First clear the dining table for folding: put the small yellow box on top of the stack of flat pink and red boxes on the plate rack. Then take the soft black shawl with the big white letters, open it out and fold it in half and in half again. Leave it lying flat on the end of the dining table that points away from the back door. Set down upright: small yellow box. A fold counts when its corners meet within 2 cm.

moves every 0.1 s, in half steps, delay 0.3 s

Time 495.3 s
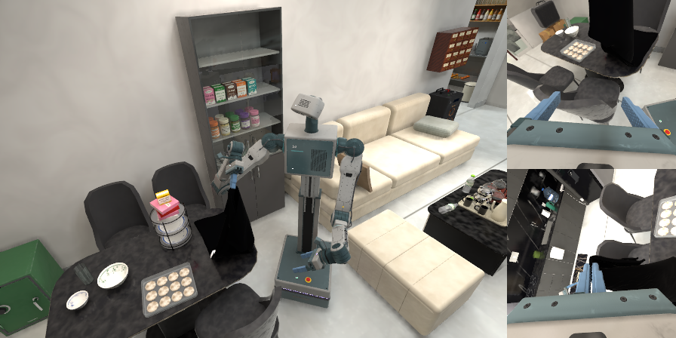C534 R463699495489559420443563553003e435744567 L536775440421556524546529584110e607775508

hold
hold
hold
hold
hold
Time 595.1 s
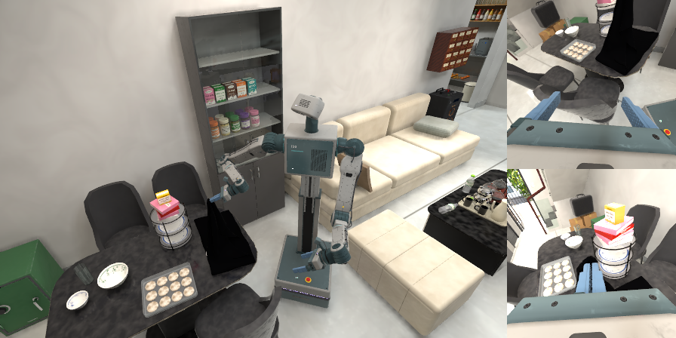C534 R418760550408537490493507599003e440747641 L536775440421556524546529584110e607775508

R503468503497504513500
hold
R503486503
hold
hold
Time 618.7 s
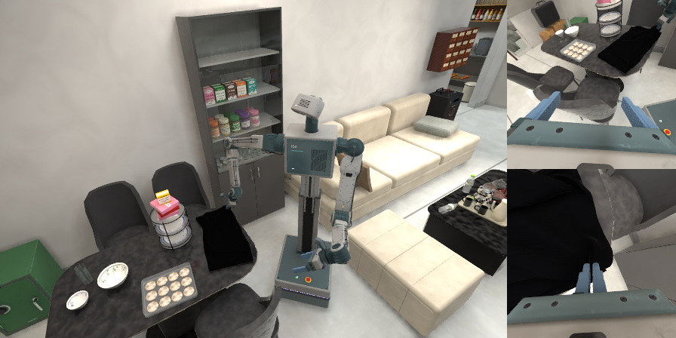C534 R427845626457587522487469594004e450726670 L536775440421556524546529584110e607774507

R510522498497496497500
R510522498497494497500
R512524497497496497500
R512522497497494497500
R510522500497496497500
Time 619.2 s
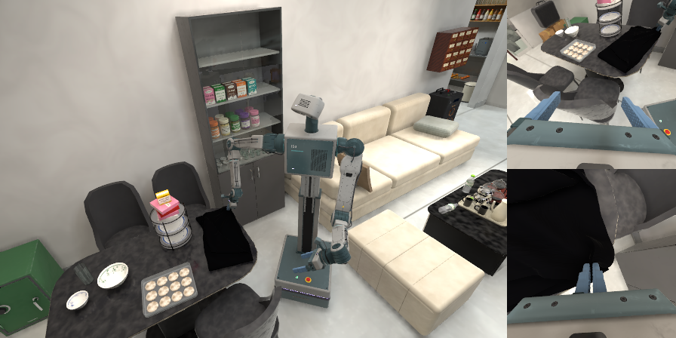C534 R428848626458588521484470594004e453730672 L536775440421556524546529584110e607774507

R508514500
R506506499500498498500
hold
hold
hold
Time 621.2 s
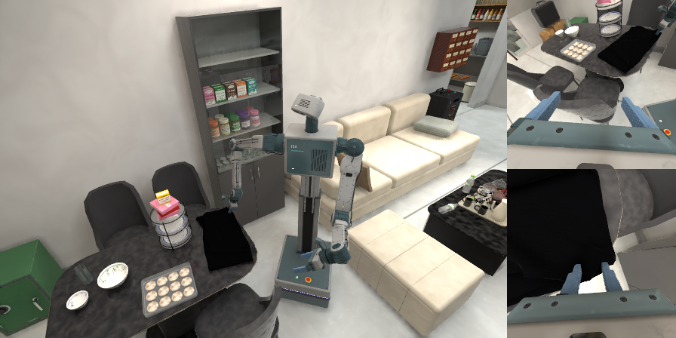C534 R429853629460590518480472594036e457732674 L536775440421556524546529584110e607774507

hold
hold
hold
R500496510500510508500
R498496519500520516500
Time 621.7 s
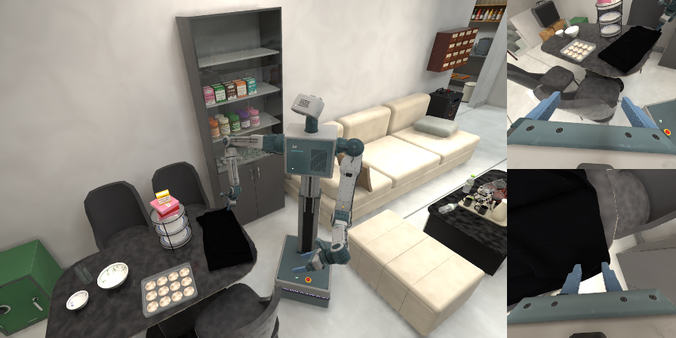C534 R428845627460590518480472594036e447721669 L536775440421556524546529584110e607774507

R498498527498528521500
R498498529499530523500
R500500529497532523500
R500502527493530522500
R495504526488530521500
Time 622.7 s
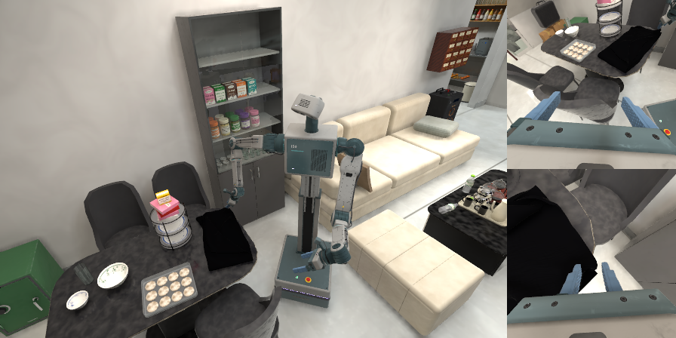C534 R426847636447580528520479596036e457730675 L536775440421556524546529584110e607774507

hold
hold
hold
R497506507492498502500
R494512511482494502500
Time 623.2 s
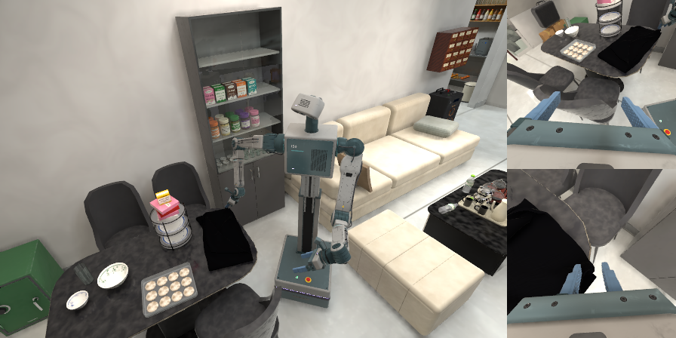C534 R425849639445579527529488595036e461732677 L536775440421556524546529584110e607774507

R493520516476492501500
R495520513473492500500
R498524509475492499500
R499524504475492497500
R500524502476492495500
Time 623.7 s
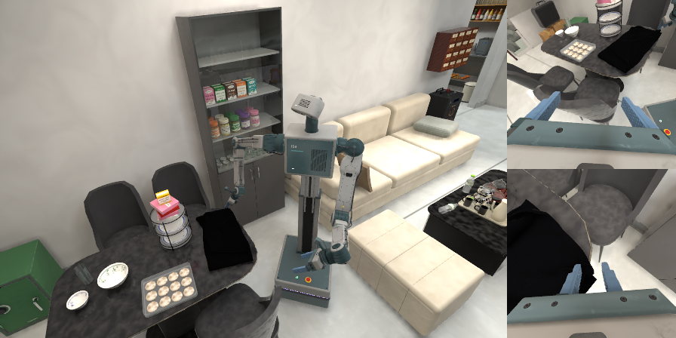C534 R424851640443581517526498596036e462731678 L536775440421556524546529584110e607774507

R500522500476494495500
R502516500
R502508500491498498500
hold
hold
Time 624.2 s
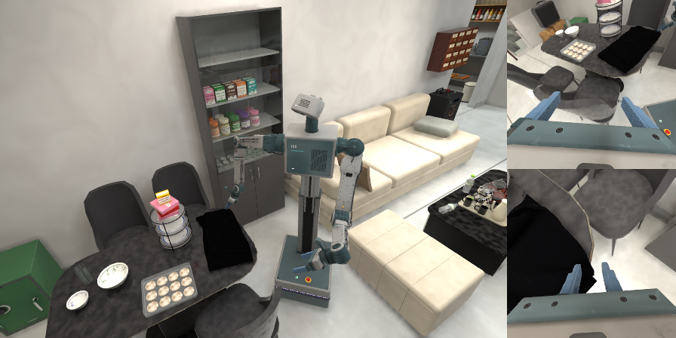C534 R423857641445584499521515597036e465730681 L536775440421556524546529584110e607774507

hold
R502502502502500500494
hold
hold
R500500500
hold
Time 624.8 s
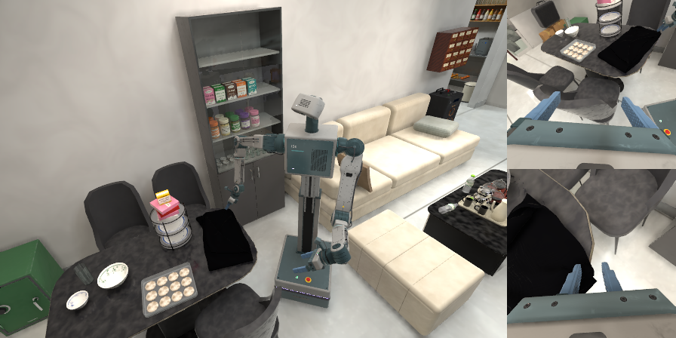C534 R423857641445584497521517596036e465730681 L536775440421556524546529584110e607774507

hold
R500502502500500500494
R500502498
R500502498500500500494
R499500494
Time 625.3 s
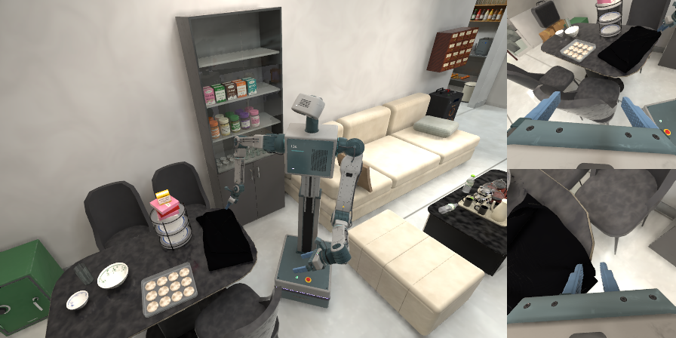C534 R423857641445584497521517596030e465730681 L536775440421556524546529584110e607774507

R499500494502500500494
R498500490
R498500490502500500487
R498500490
R498498492
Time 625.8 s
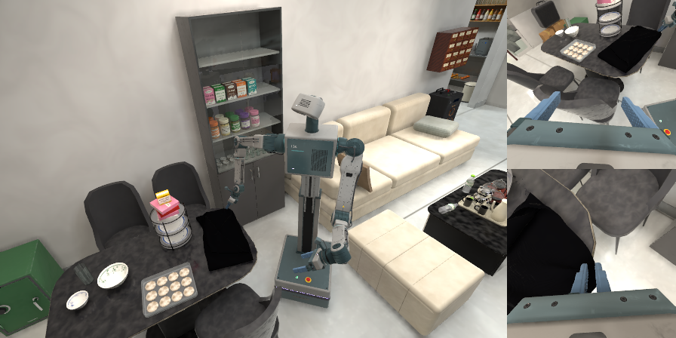C534 R423857640445584497521518596013e465730681 L536775440421556524546529584110e607774507

R498496490
R497496488
R498496492
hold
hold
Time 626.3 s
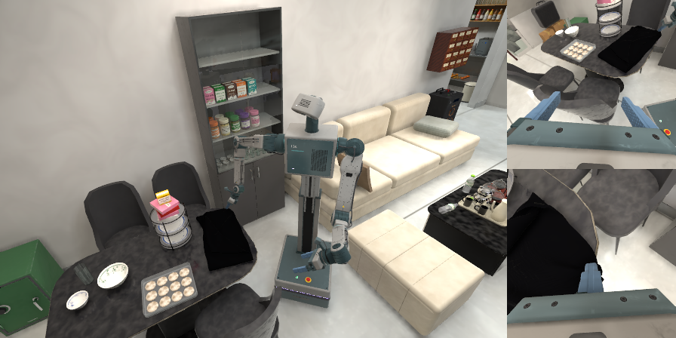C534 R423856638445584497521517596000e464730680 L536775440421556524546529584110e607774507

R500498500
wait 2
R501488504513504503500
R501476506526508507514
R505468505534510507500
R511466502535510502536
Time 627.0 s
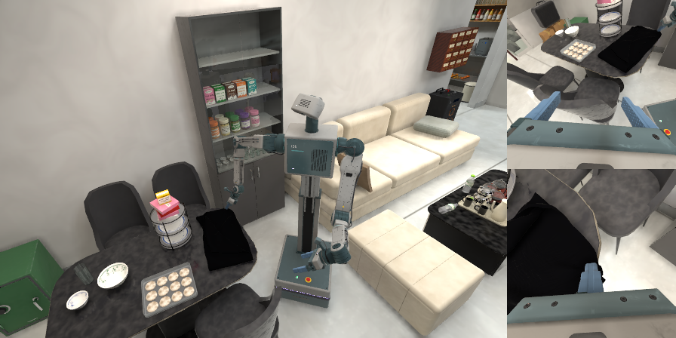C534 R422856637445584497521517596000e463730680 L536775440421556524546529584110e607774507

R516466499533510499500
R516468497528510498500
R512478499520506500500
hold
R504496501
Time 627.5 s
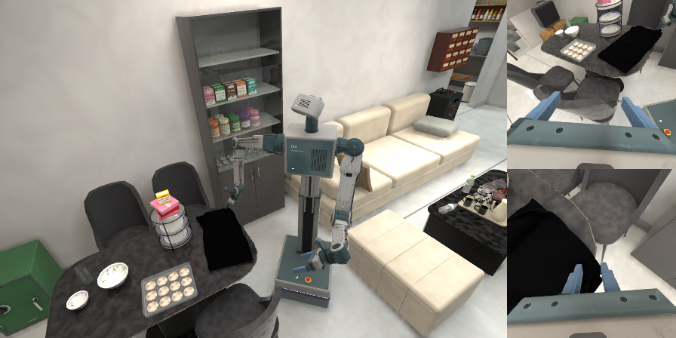C534 R423850638444580519527496596036e461731678 L536775440421556524546529584110e607774507

hold
hold
hold
hold
R500498500
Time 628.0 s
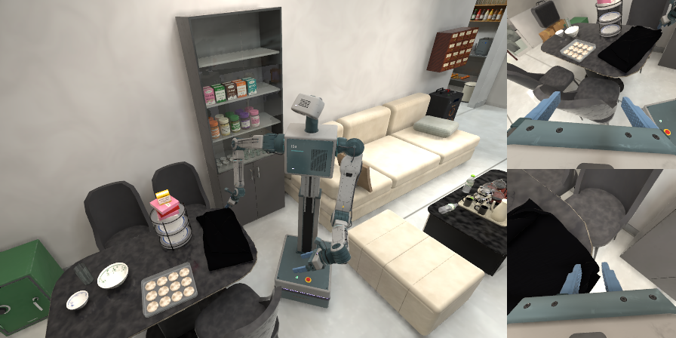C534 R425848637444579527529488595036e461733677 L536775440421556524546529584110e607774507

hold
R500498500
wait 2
R500496502509490494504
R500494502517482486500
R498494502522474481500
R498494502524472480500
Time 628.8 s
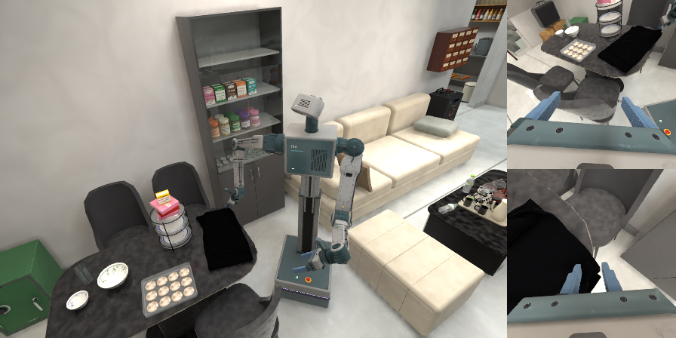C534 R425848637444579527529488595036e461733677 L536775440421556524546529584110e607774507

R498494502524470480500
R498494502524470480500
R498492502524470478500
R500492502524472478500
R500492502524472478500
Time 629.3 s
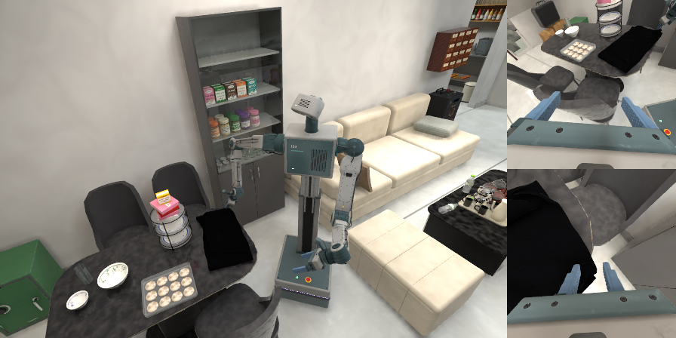C534 R424848637449581530510471595040e457730675 L536775440421556524546529584110e607774507

R500494500522470479500
R500494502522470477500
R498494502522470477500
R498494502520470477500
R498496502520470477500
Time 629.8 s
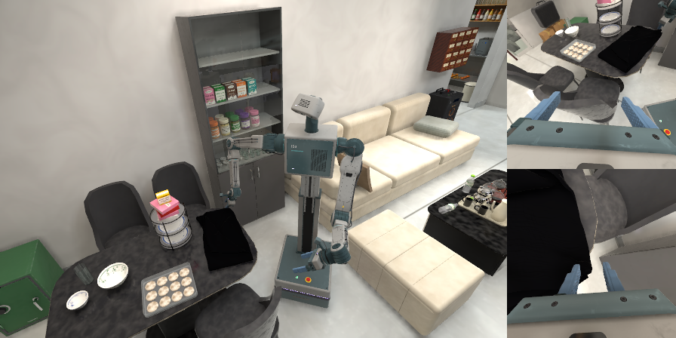C534 R423847638455583534483454587040e452728672 L536775440421556524546529584110e607774507

R498496502519468475500
R501496504517468476500
R500496502517468476500
R498496502515470476500
R498496502515470476500
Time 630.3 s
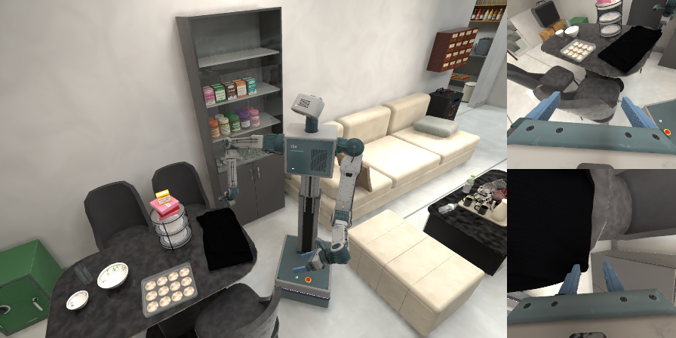C534 R423846638462584537455447572040e448725669 L536775440421556524546529584110e607774507

R499498504515468476500
R499498504515466474500
R498498502513466475500
R498498502513468475500
R498498502511468475500
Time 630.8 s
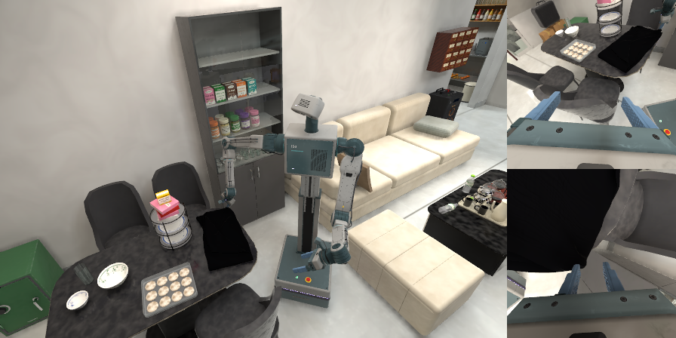C534 R422846638468586540430450552040e445723666 L536775440421556524546529584110e607774507

R498500502511466475500
R501500504509466476500
R501500504509466476500
R501500504509466476500
R498500502507466476500
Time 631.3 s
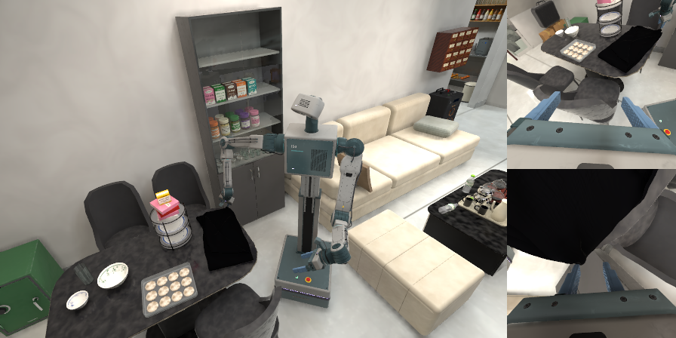C534 R421846639475588541412462527040e442721664 L536775440421556524546529584110e607774507

R500502502507464476500
R500502502505464476500
R501502504505464476500
R498500502505464478500
R500500502504466479500
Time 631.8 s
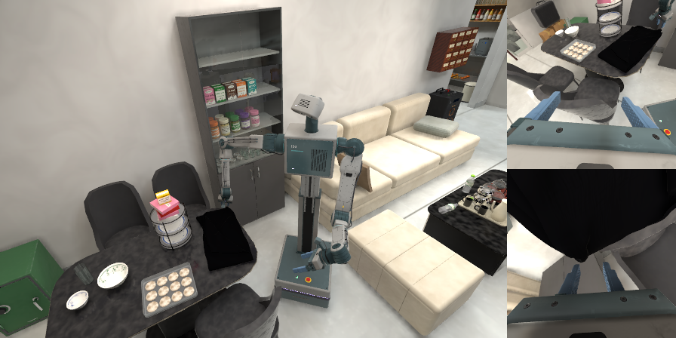C534 R421847639481589540402479500040e440720663 L536775440421556524546529584110e607774507

R502500502503476485500
R502498502
hold
hold
hold
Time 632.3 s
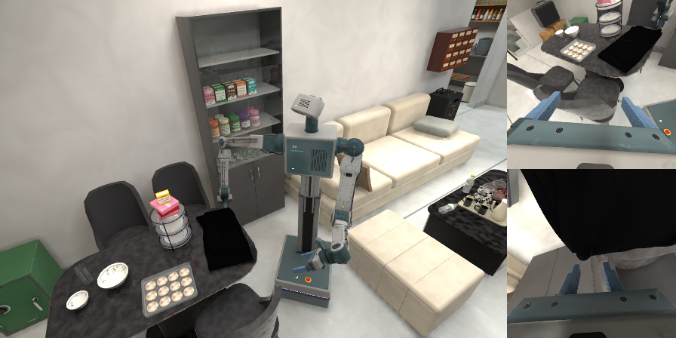C534 R421848639485591539403494476040e439719662 L536775440421556524546529584110e607774507

hold
R502498502500500500523
hold
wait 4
R502496502500500500522
hold
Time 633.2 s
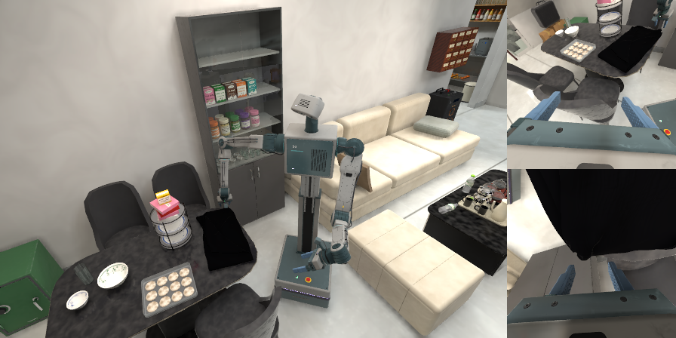C534 R421848639486591539404496473063e440720662 L536775440421556524546529584110e607774507

hold
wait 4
R500502500498500500488
R500504498496500501476
R500508498
R500508498496500499464
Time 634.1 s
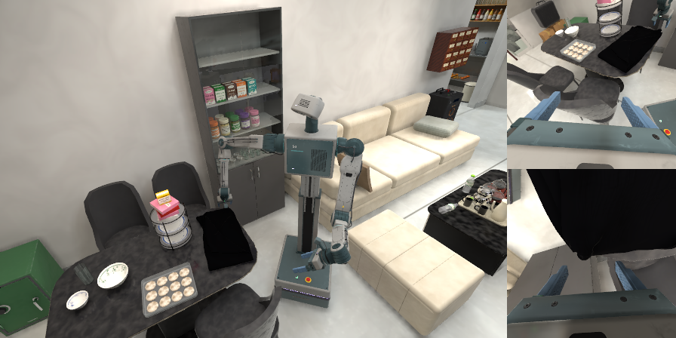C534 R421848639486591539404497473085e439719662 L536775440421556524546529584110e607774507

R500508498496500499500
R500508498496500499465
R500508498
R500508498496500501500
R500512498496500499500
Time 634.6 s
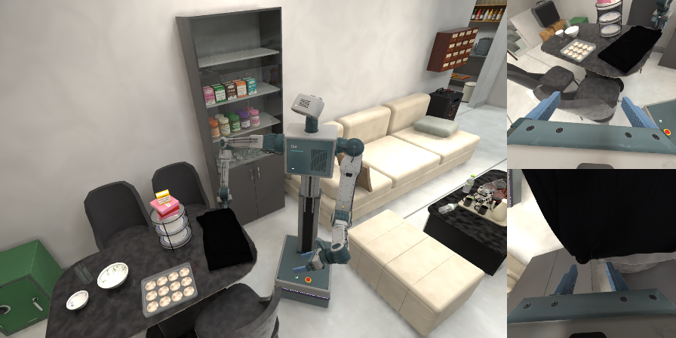C534 R420850639486592537404496473040e441721663 L536775440421556524546529584110e607774507

R500516500494500499500
R500518500494500499500
R500520500494500499500
R500520500494500499500
R502518500494500499500
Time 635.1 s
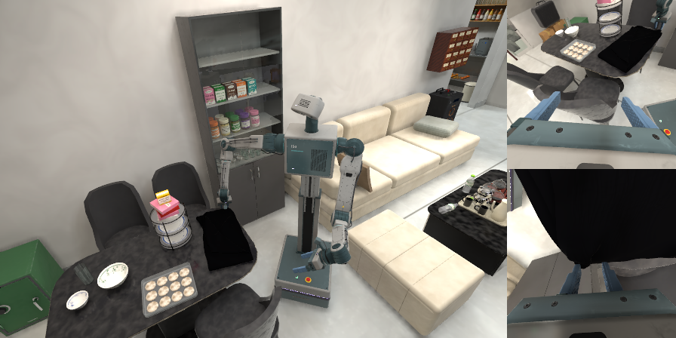C534 R420853638487593534404496473037e443725664 L536775440421556524546529584110e607774507

R502512502
hold
hold
hold
R500500500500500500492
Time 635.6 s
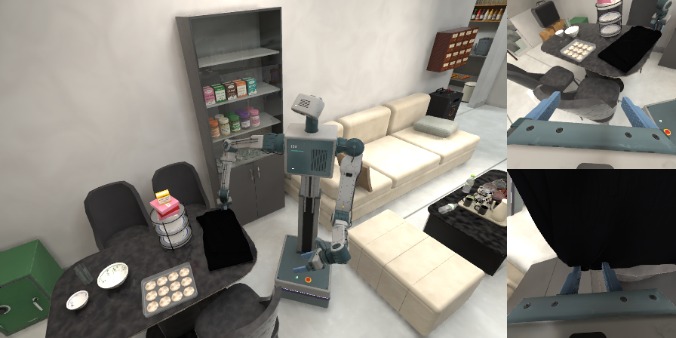C534 R419857638487594530404496474037e447729666 L536775440421556524546529584110e607774507

hold
hold
hold
hold
hold
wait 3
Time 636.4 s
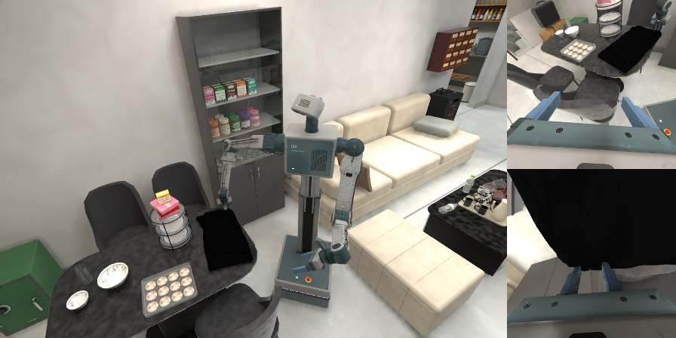C534 R419857638488594531404496473038e447729666 L536775440421556524546529584110e607774507

hold
R500500500498500502494
hold
hold
hold
R502500502500500500494
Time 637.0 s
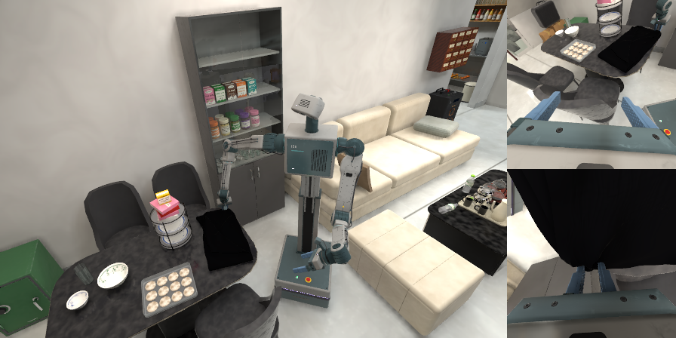C534 R419857638487594530404496473024e447729666 L536775440421556524546529584110e607774507

hold
R500500500500500500493
R500500500
R500500500500500500494
R500500502500500500494
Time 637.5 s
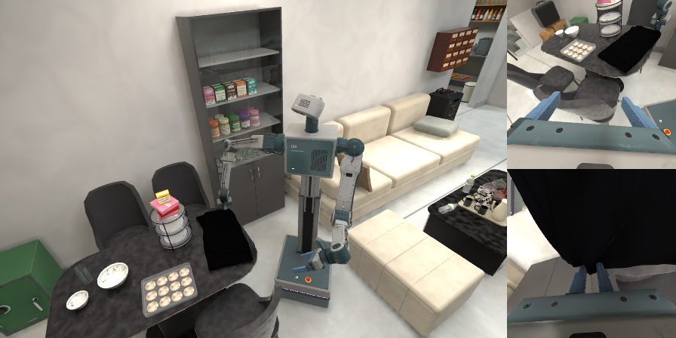C534 R419857638487594530404496473012e447729666 L536775440421556524546529584110e607774507

R500498502
hold
hold
hold
hold
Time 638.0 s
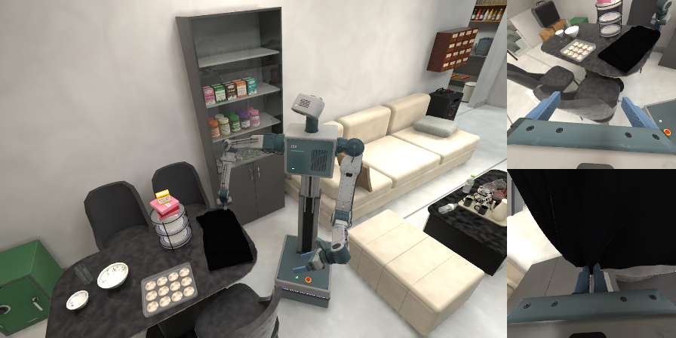C534 R419857638488594530404496473007e447729666 L536775440421556524546529584110e607774507

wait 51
R500490502502500502500
R501482504505500503500
R501476504507500503500
R501474506507500503500
R501472504506500501500
R501470504506500501500
R501472506508500500500
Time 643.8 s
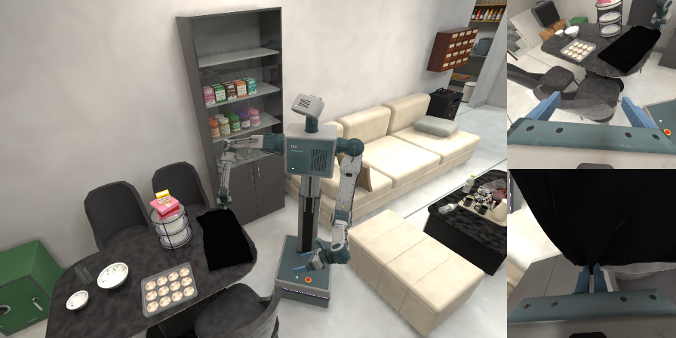C534 R419855638487594532404496473006e445727665 L536775440421556524546529584110e607774507

R501474504509500502500
R503482503
hold
hold
R502496502
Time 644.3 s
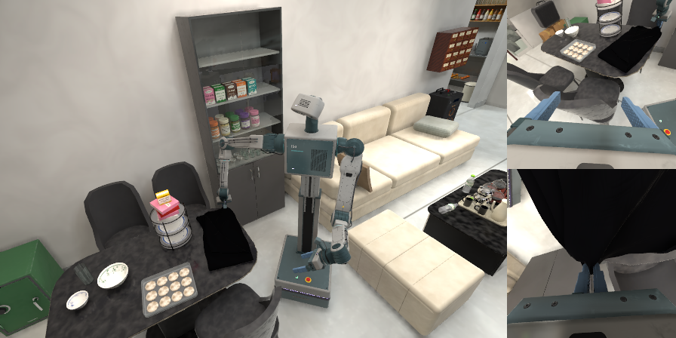C534 R419850639486592537404496473006e441721662 L536775440421556524546529584110e607774507

hold
R502498502
R507502503498502500500
R511506504
R515508505496502501500
R516510507496502501500
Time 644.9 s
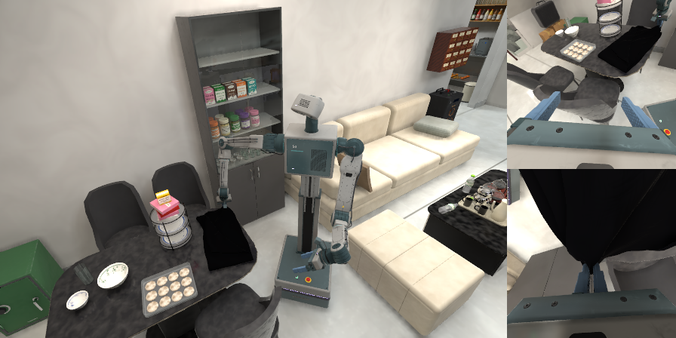C534 R419849639486591538404496473006e440720662 L536775440421556524546529584110e607774507

R513512505496502501500
R511514504494502501500
R509516502494502501500
R507516503494502499500
R507518503494502499500
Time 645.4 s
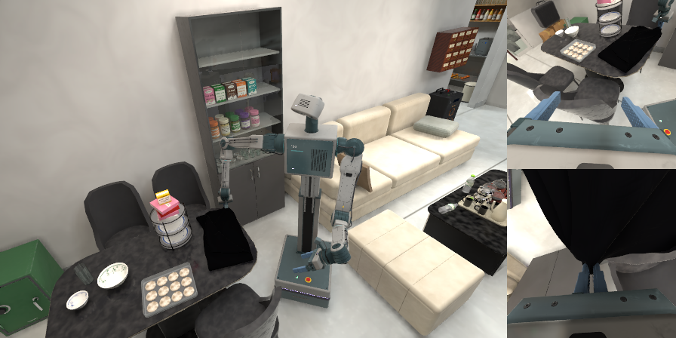C534 R421851640486592537403495474006e443723664 L536775440421556524546529584110e607774507

R505516503494502499500
R505510503
R502504502498502500503
R502498502
R502498502498500500511
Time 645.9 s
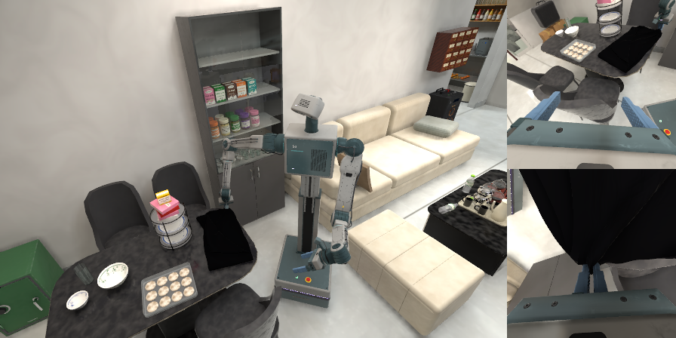C534 R422855640487594533403495476006e446726667 L536775440421556524546529584110e607774507

hold
R502498502500500500508
hold
R502496502500500502509
hold
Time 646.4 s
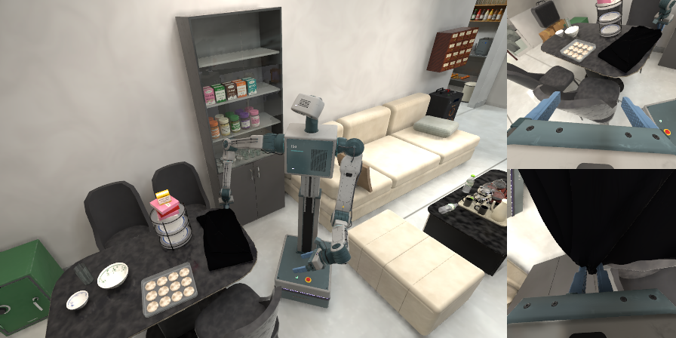C534 R423856640487594531403494476025e447727667 L536775440421556524546529584110e607774507

hold
R502498502500500500500
R502496502
R500488500504498499500
R500476498508498500500
R498470498511498502500
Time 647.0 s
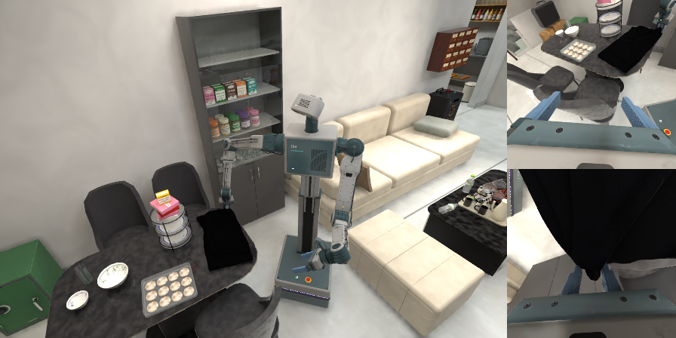C534 R423856640486594531403494476034e447727667 L536775440421556524546529584110e607774507

R498468498513498501500
R498466498513496501500
R498468498512496499517
R500476498508498500500
R500484498504500501534
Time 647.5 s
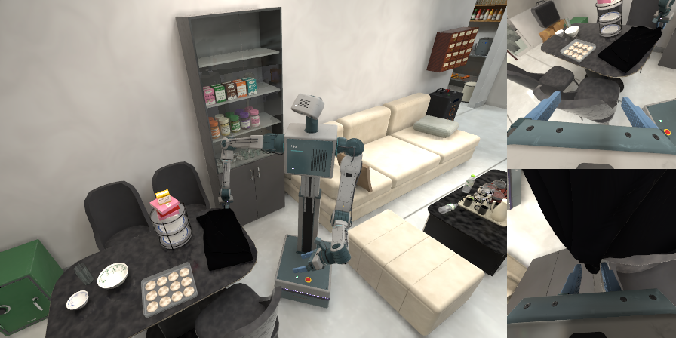C534 R422852640485592537403495475034e444724665 L536775440421556524546529584110e607774507

R502490498502500502500
R502492498502500502540
R503494495502500502540
R503494495502500500540
R502496498500500500532
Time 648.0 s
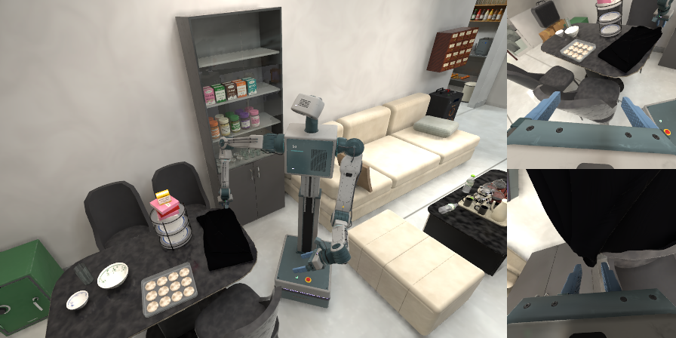C534 R421848639485590542404496473034e441721663 L536775440421556524546529584110e607774507

R502496500500500500500
hold
R502496502
hold
hold
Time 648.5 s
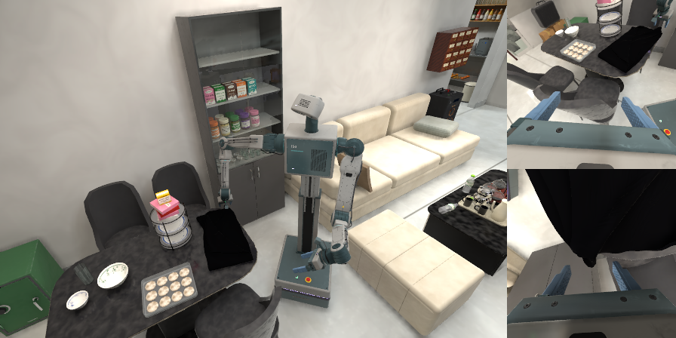C534 R421847639484589543404496473074e441721662 L536775440421556524546529584110e607774507

hold
R501498504500500500490
R499496506500500500480
R498496509
R496496509500498500478
R496496509
R498496509500498500490
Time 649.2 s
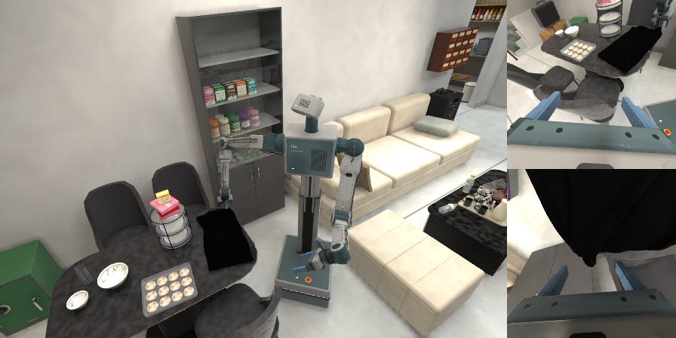C534 R421847639484589543404496473077e441721662 L536775440421556524546529584110e607774507

R498496509
R498496511500500500490
R498496511
R498496509500498500500
R499504504498498498500
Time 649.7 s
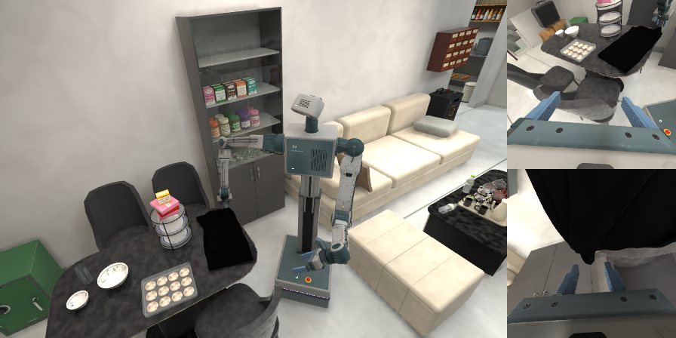C534 R420847641484589543404496472045e440720662 L536775440421556524546529584110e607774507

R500512502496498499500
R502518500491500498500
R504520501491500498500
R504520499491500498500
R502522500492500500500
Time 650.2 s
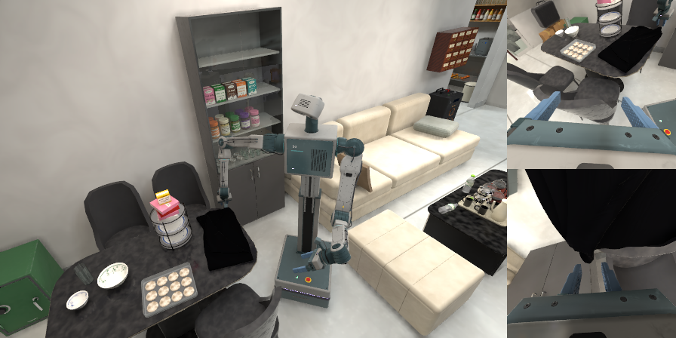C534 R419848642485590542404497471035e440720662 L536775440421556524546529584110e607774507

R502522498492500500500
R502520500492500500500
R504512499494500499500
hold
hold
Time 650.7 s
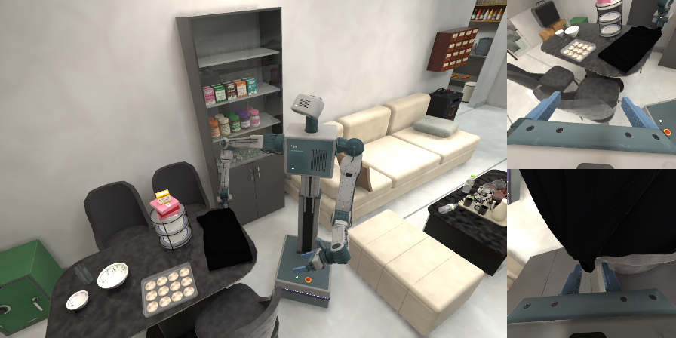C534 R420853642486592536404496472035e444724665 L536775440421556524546529584110e607774507

hold
R502498502500500500493
hold
hold
hold
R500496502500500500492
